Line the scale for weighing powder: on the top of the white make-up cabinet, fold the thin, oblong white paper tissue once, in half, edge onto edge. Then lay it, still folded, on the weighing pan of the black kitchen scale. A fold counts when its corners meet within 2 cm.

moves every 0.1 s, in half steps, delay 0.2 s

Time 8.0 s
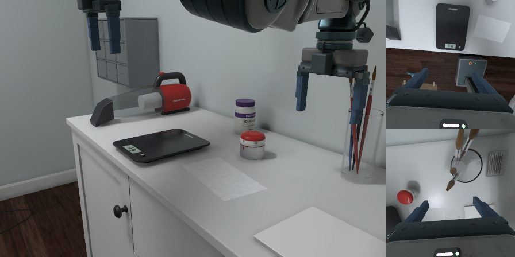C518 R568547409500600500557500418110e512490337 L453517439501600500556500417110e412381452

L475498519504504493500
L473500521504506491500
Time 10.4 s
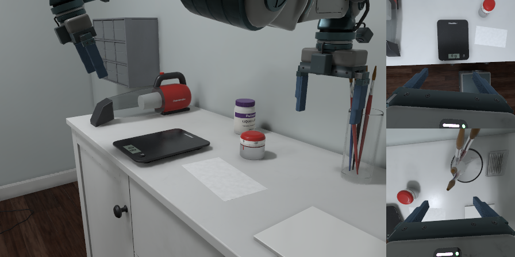C518 R568547409500600500557500418110e512489338 L446530444529595512547497412110e341468434

hold
hold
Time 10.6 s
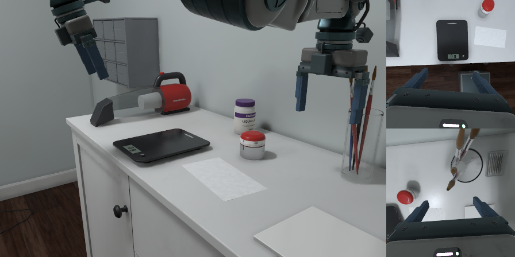C518 R568547409500600500557500418110e512489338 L447531444529595512547497412110e341470433

hold
hold
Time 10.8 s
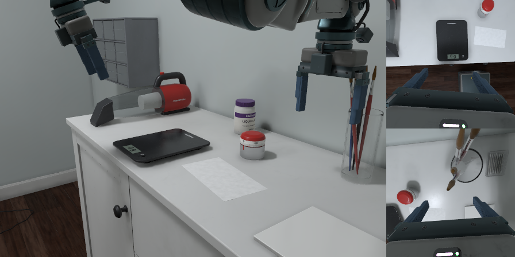C518 R568547409500600500557500418110e512489338 L447531443530595512547497412110e341471433

hold
L499494496
L497494493
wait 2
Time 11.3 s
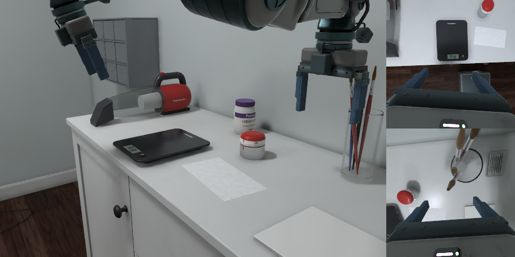C518 R568547409500600500557500418110e512489338 L447531443530595512547497412110e341471433

hold
hold
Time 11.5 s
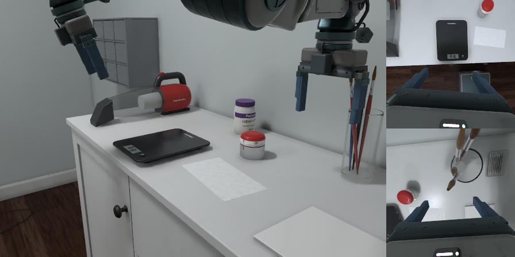C518 R568547409500600500557500418110e512489338 L447531443530595512547497412110e340470433

L517504498500500500460
L536512496500500502460
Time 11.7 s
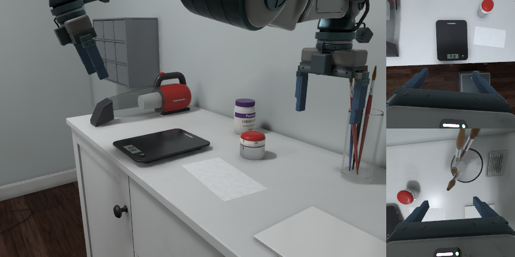C518 R568547409500600500557500418110e512489338 L447531443530595512547497412110e340470433

L561522491499500504460
L577530485498500508500
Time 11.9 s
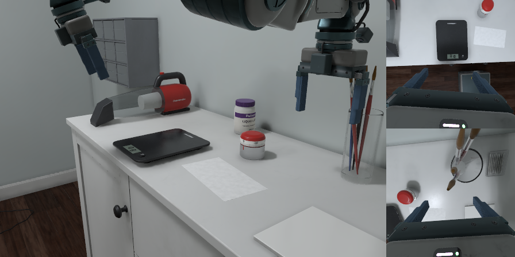C518 R568547409500600500557500418110e512489338 L448531443530595512547497412110e341471432

L595538478498500508460
L609544471498502510460
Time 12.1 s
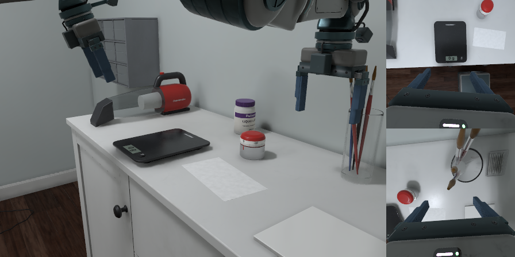C518 R568547409500600500557500418110e512489338 L452533443529595512547497412087e345486426

L619548465497502512464
L622548458495502513500
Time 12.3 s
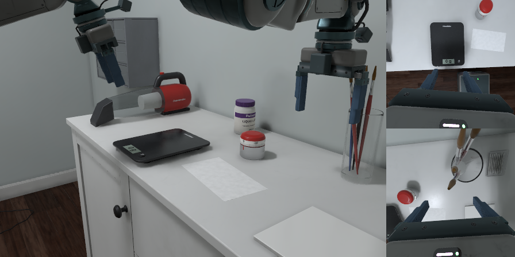C518 R568547409500600500557500418110e512489338 L459536442527596511547497412051e357505416

L624550452495500513500
L622550448495500513500
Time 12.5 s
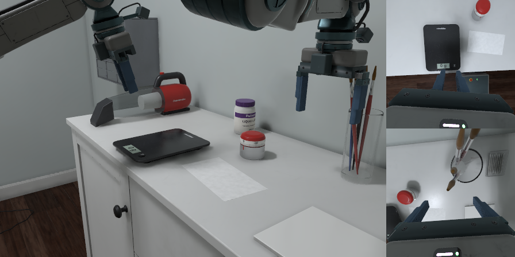C518 R568547409500600500557500418110e512489338 L469540439524597510546498411026e373519405

L619552445495500513500
L618554442497502514500
